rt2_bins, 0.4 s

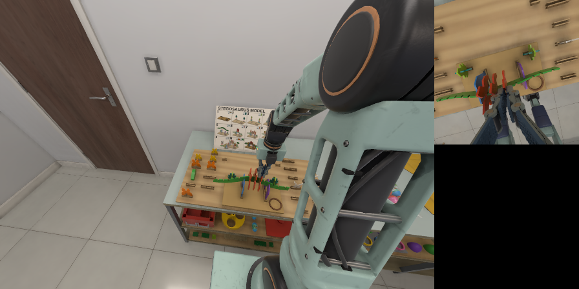R 412 -8 195, 0 0 -100, -2 -100 0, 3. Base. Camera 2 145 736, 73 9 -68, 12 -99 0

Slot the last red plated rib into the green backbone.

0 128 128 136 128 128 128 221 128 128 128
